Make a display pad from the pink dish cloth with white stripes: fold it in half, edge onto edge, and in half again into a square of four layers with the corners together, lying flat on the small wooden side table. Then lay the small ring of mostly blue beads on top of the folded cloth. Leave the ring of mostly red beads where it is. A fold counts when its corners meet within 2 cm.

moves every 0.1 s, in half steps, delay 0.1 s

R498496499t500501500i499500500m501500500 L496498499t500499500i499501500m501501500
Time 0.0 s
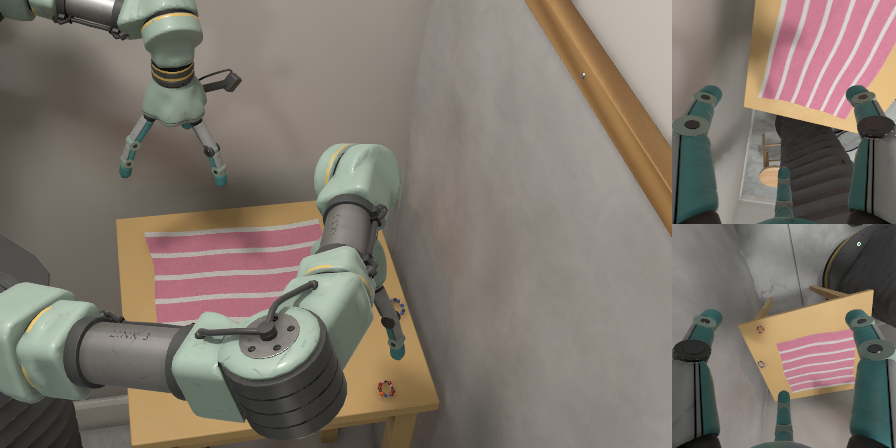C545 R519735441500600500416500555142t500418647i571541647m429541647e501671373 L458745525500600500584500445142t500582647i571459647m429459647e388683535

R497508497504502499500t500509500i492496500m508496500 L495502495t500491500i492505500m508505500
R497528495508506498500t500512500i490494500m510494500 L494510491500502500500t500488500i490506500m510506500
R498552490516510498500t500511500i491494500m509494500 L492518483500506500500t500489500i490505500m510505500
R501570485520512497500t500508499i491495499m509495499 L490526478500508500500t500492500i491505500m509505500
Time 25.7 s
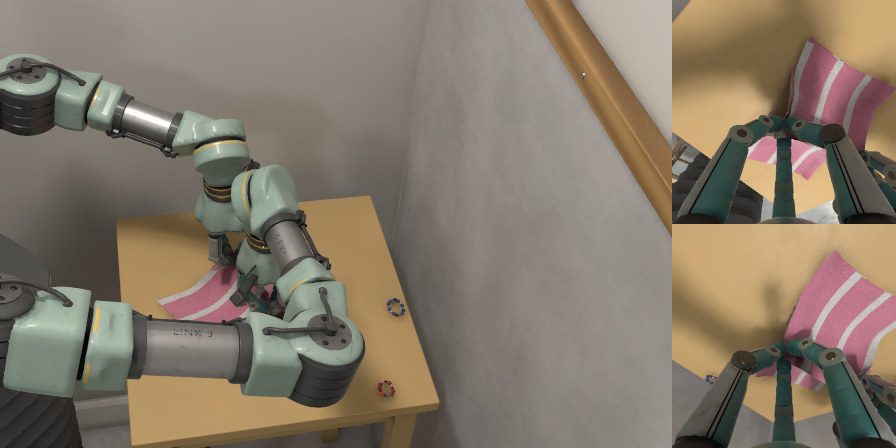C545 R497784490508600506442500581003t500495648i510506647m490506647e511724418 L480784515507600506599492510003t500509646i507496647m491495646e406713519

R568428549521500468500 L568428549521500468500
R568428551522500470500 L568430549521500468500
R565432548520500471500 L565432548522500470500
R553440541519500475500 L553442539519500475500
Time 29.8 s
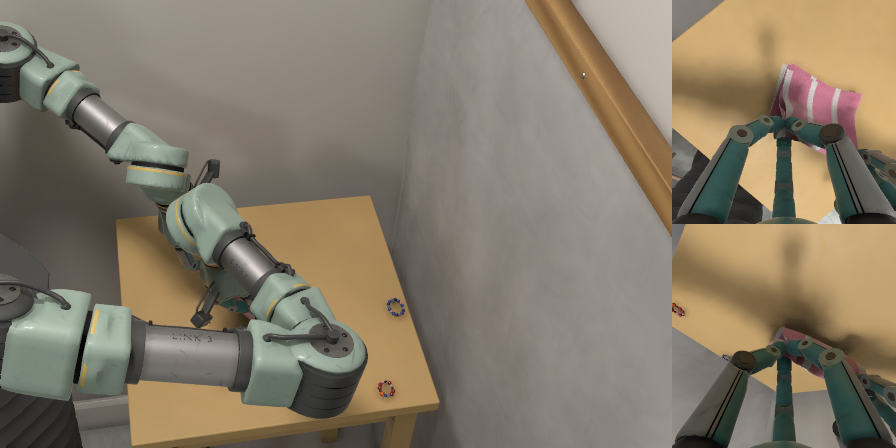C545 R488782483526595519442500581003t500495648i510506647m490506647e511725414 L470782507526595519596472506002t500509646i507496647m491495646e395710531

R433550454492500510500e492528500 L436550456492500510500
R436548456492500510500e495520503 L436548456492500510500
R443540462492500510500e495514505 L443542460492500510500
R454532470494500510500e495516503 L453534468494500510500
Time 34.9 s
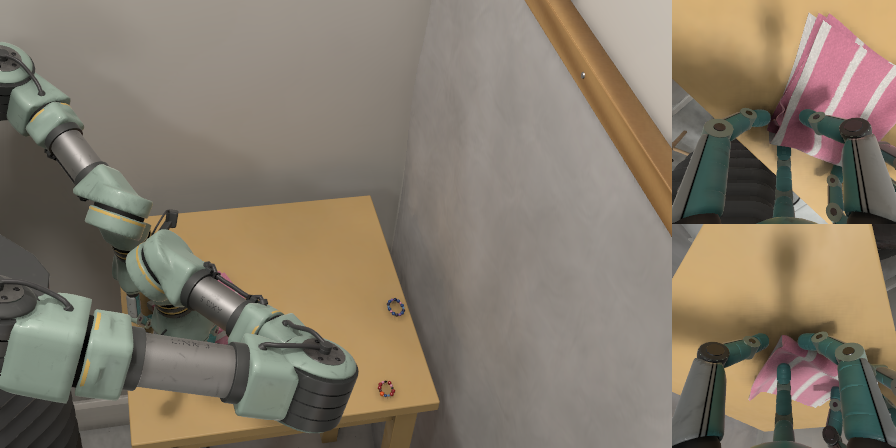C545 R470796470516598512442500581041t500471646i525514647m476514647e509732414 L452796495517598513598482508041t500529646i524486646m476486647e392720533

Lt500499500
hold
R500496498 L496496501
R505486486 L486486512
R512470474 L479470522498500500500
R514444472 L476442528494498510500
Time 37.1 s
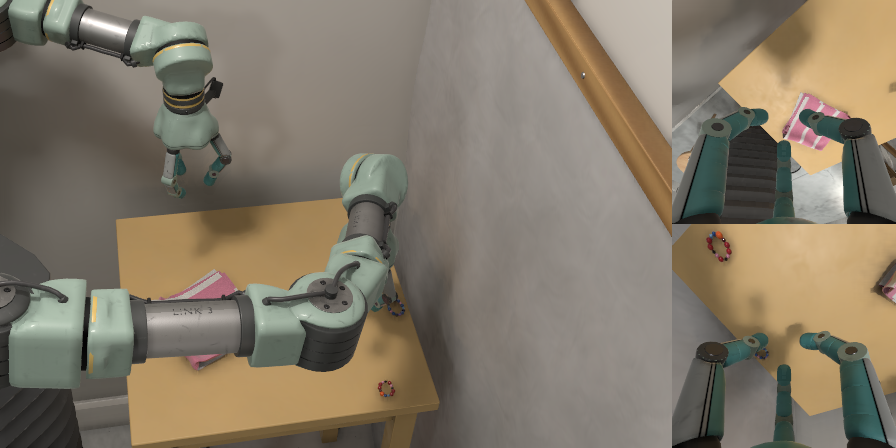C545 R534783495502600502435500576042t500471647i525515646m475514646e511717427 L463755527501600501600499510042t500529647i525485647m475486647e392691534

R565496531496498501500 L511468528498500500500
R543494523 L507476521
hold
R504496501
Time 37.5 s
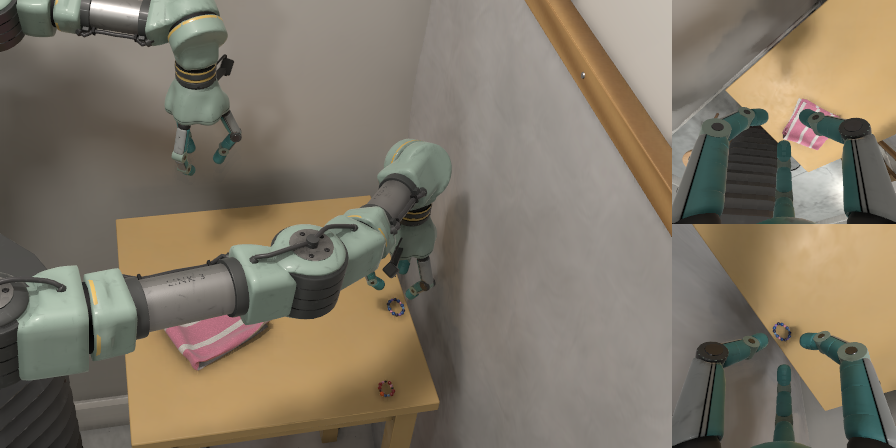C545 R547783502500600500434500575042t500471647i525515646m475514646e505715444 L466750533500600499600500510042t500529647i525485647m475486647e395688531

hold
hold
R493496498500500500500
hold
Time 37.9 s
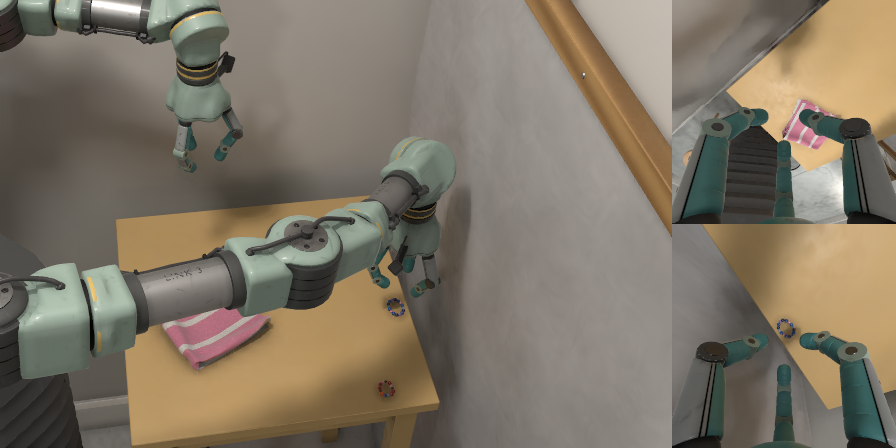C545 R548783502500600500434500575042t500471647i525515646m475514646e504715446 L466749533500600499600500510042t500529647i525485647m475486647e395688530

hold
R495496497
hold
L495498497
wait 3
R486496493500494500500 L497506497
R472496486500486500500 L501518494
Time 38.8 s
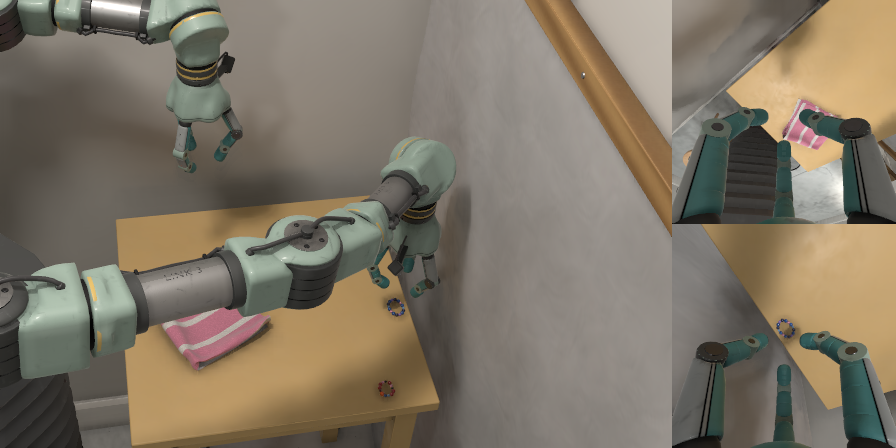C545 R548783502500600500433500575042t500471647i525515646m475514646e504715446 L466749533500600499600500510042t500529647i525485647m475486647e395688530

R457498477500476500500 L502532489
R445498470500470500500 L505542486
R438498466500464500500 L506550484
R432498465500462500500 L506556484
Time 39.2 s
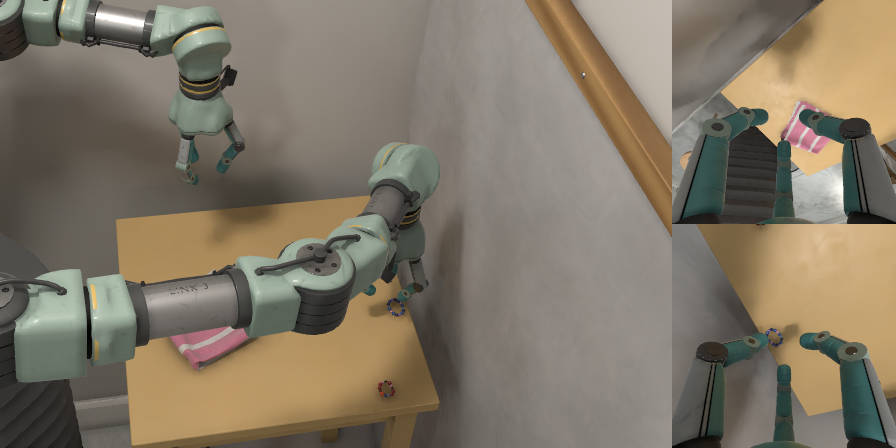C545 R541783498501600500423501564042t500471647i525515646m475514646e508715437 L467756532500600499600500510042t500529647i525485647m475486647e396691530

R432498465500460502500 L507558486
R431498463500460502500 L507558486502498500500
R431498463500460502500 L507558486
R431498463500460500500 L506556484
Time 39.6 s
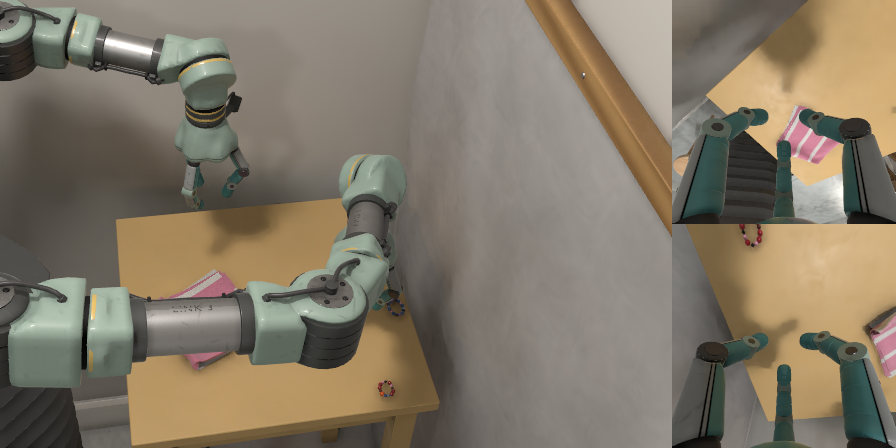C545 R529783492501600500410500543042t500471647i525515646m475514646e512715425 L469767529500600500599500510042t500529647i525485647m475486647e398698529

R434500465498460500500 L507554486
R437500468499460502500 L505550488
R444500472499458502500 L505546488
R448502473500460502500 L505542488
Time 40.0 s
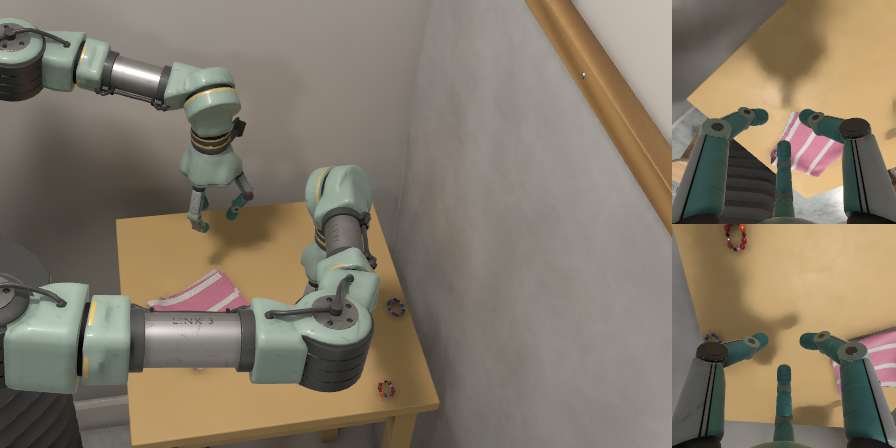C545 R517783486500600500402500519042t500471647i525515646m475514646e513715417 L471777527500600500599500511042t500529647i525485647m475486647e401705526

R439508468500464500500 L507552486
R427514460500470500500 L508564484
R427516462500476500500 L508564482
R443514471500480500500 L505548486
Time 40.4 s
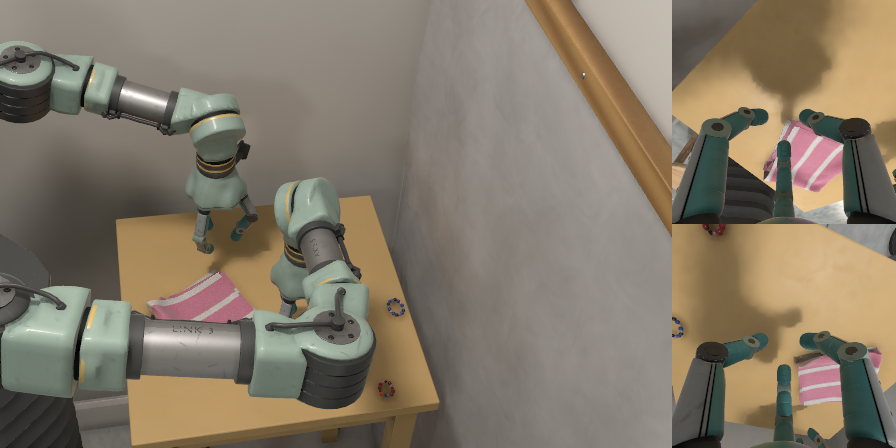C545 R506786480501600500400501497042t500471647i525515646m475514646e513715411 L473787524500600500599500511042t500529647i525485647m475486647e403712523

R467508483 L501526494
R484502494 L498508499
hold
hold
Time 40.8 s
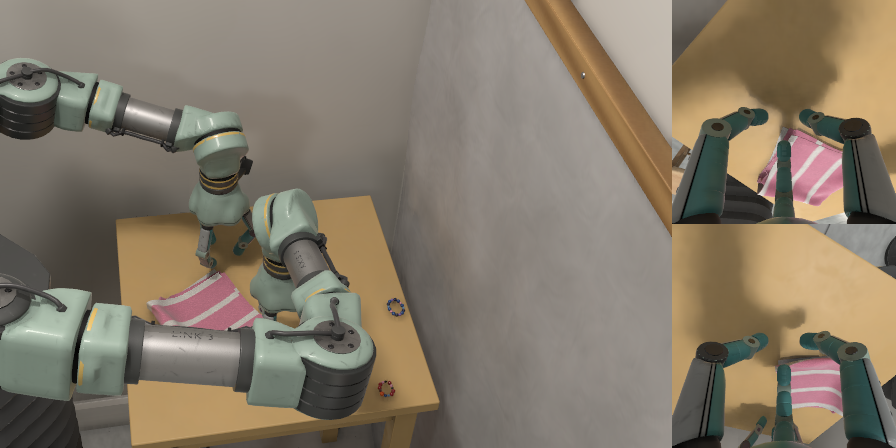C545 R501787477501600500401501490042t500471647i525515646m475514646e513717409 L474793523500600500599500511042t500529647i525485647m475486647e405717520

hold
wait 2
R499512502 L496510499
R498524507498500500500 L496522499
R493532512 L495528497
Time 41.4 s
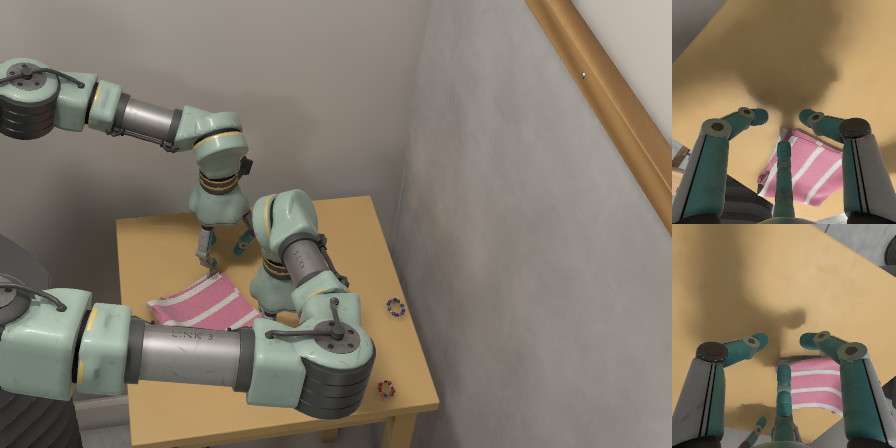C545 R501789477500600500401500490042t500471647i525515646m475514646e513717409 L474794523500600500599500511042t500529647i525485647m475486647e405717520

R489526515 L497524497
R489516513 L497514497500502498500
R490506509
R491502506
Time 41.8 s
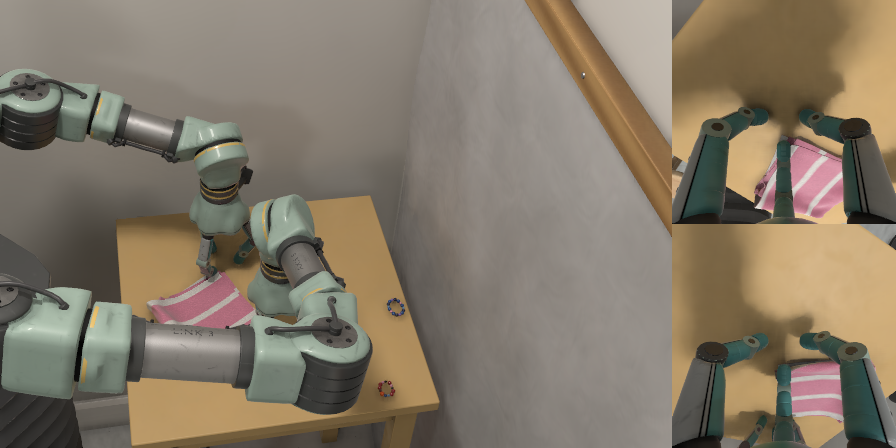C545 R499794480500600499401500490042t500471647i525515646m475514646e512720412 L474798523500600500599500510042t500529647i525485647m475485646e405720518

R492500508
R492500508
R492500508 Lm500500501
hold
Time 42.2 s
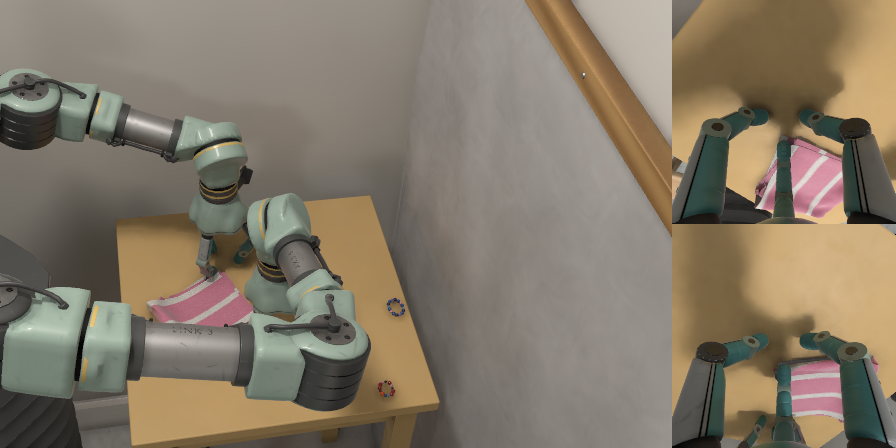C545 R498794481500600499401500490042t500471647i525515646m475514646e512721414 L474798523500600500600500510041t500529647i525486647m475486646e405720518

R497498503
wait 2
Lm499500501
hold
R496502501 L496502501
R497506503 L496504501
R495510503
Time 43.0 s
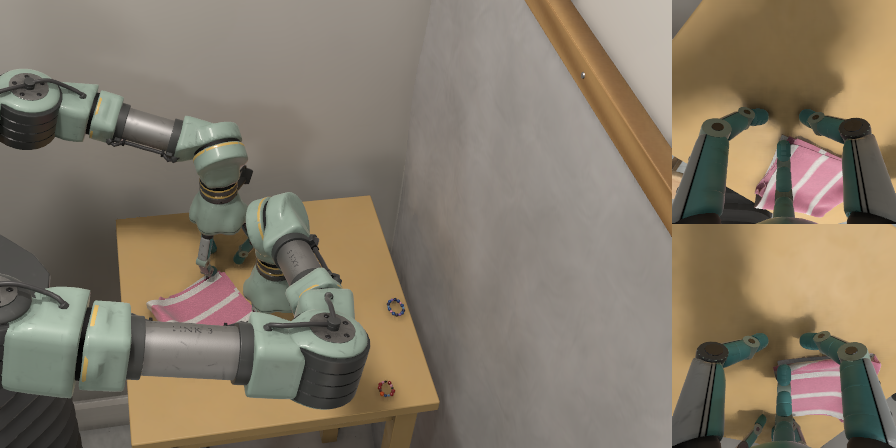C545 R498794482500600500401500490042t500471647i525515646m475514646e512721415 L474798523500600499600500510041t500529647i525486647m475485646e405720518

R495506503502500500500
R497484503
R500460502 L496502499m499501501
R512440505500506500500 L496490499
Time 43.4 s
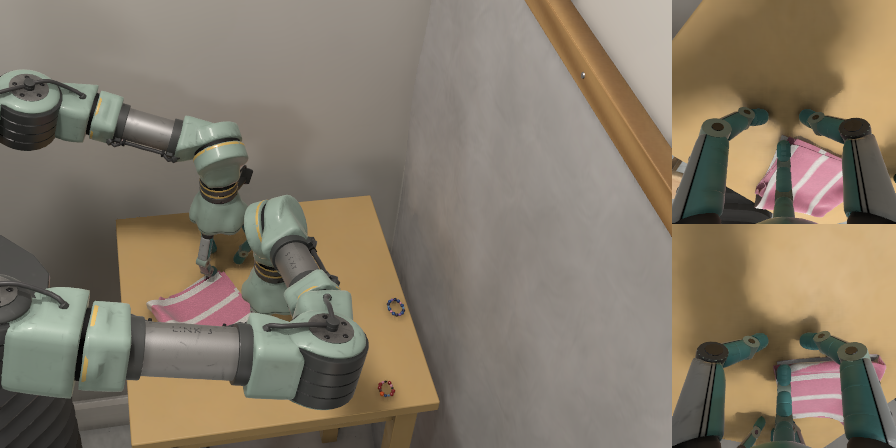C545 R497796483500600500401500490042t500471647i525515646m475515646e512722415 L474798523500600499600500510041t500529647i525485647m475485646e405720518

R525436510500512500500 L494476499
R545452518500526500500 L492470494502508500500
R561472524500536500500 L488474486502518500500e493490512
R573488528500542500500 L485484479500528500500m501499499
